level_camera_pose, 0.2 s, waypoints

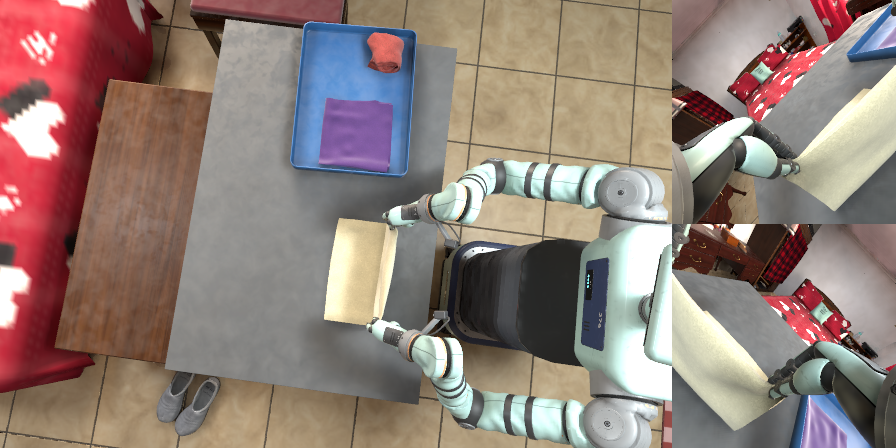R 135 1074 129, -11 99 -7, -99 -11 3, 0, tips 12 32 106, 22 42 105, 2 43 107. L 98 1072 -104, -9 99 9, 97 11 -23, 0, tips 13 -32 106, 18 -45 106, 4 -43 107. Base. Camera 2034, 0 99 12, 100 0 0
R534769282489599493401489503000t500500500i500500500m500500500 L524768224491599509597511477000t500500500i500500500m500500500 B500500500

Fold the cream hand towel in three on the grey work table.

R530769283488599494401488504000t502521493i495489496m502490495 L521769224490599510597512477000t501483494i499510496m500509495 B499500500
